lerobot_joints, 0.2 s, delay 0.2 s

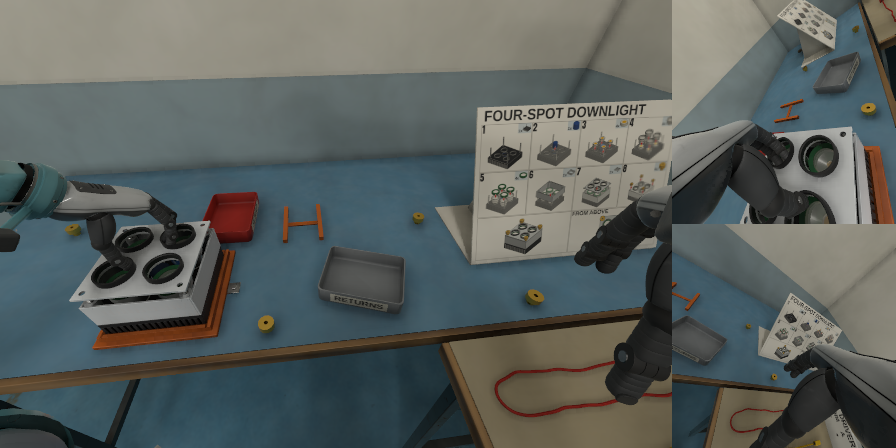R joints 119 28 -62 133 86 -115 99, 399 -92 250, 0 0 -100, 100 0 0, 96, tips 15 -12 123, 21 106 124, 4 106 125. L joints 90 128 -73 137 100 -50 0, 332 439 120, 0 0 -100, -98 18 0, 48, tips 15 -13 124, 21 -76 126, 5 -77 126. Torso joints 178. Base. Camera 201 39 438, 67 35 -66, 46 -89 0
{"right_j1.pos": 119.2, "right_j2.pos": 28.3, "right_j3.pos": -62.0, "right_j4.pos": 133.0, "right_j5.pos": 86.4, "right_j6.pos": -115.4, "right_j7.pos": 99.1, "right_grip.pos": 100, "right_thumb_x.pos": 15.0, "right_thumb_y.pos": -11.9, "right_thumb_z.pos": 123.1, "right_index_x.pos": 21.2, "right_index_y.pos": 105.6, "right_index_z.pos": 124.3, "right_middle_x.pos": 4.0, "right_middle_y.pos": 106.2, "right_middle_z.pos": 125.3, "left_j1.pos": 90.1, "left_j2.pos": 128.0, "left_j3.pos": -73.3, "left_j4.pos": 137.2, "left_j5.pos": 100.1, "left_j6.pos": -50.0, "left_j7.pos": -0.3, "left_grip.pos": 51, "left_thumb_x.pos": 15.4, "left_thumb_y.pos": -13.2, "left_thumb_z.pos": 124.5, "left_index_x.pos": 21.0, "left_index_y.pos": -76.2, "left_index_z.pos": 125.6, "left_middle_x.pos": 4.6, "left_middle_y.pos": -77.1, "left_middle_z.pos": 125.6, "t1.pos": 178.3, "forward.pos": 0.0, "left.pos": 0.0, "turn_left.pos": 0.0}

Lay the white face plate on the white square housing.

{"right_j1.pos": 119.2, "right_j2.pos": 28.3, "right_j3.pos": -62.0, "right_j4.pos": 133.0, "right_j5.pos": 86.4, "right_j6.pos": -115.4, "right_j7.pos": 99.1, "right_grip.pos": 100, "right_thumb_x.pos": 15.0, "right_thumb_y.pos": -11.9, "right_thumb_z.pos": 123.1, "right_index_x.pos": 21.2, "right_index_y.pos": 105.6, "right_index_z.pos": 124.3, "right_middle_x.pos": 4.0, "right_middle_y.pos": 106.1, "right_middle_z.pos": 125.3, "left_j1.pos": 90.0, "left_j2.pos": 128.0, "left_j3.pos": -73.7, "left_j4.pos": 137.3, "left_j5.pos": 99.7, "left_j6.pos": -49.5, "left_j7.pos": -0.3, "left_grip.pos": 35, "left_thumb_x.pos": 17.0, "left_thumb_y.pos": -32.8, "left_thumb_z.pos": 121.5, "left_index_x.pos": 21.0, "left_index_y.pos": -63.6, "left_index_z.pos": 123.4, "left_middle_x.pos": 4.3, "left_middle_y.pos": -69.8, "left_middle_z.pos": 124.1, "t1.pos": 178.3, "forward.pos": -0.1, "left.pos": 0.2, "turn_left.pos": 0.0}
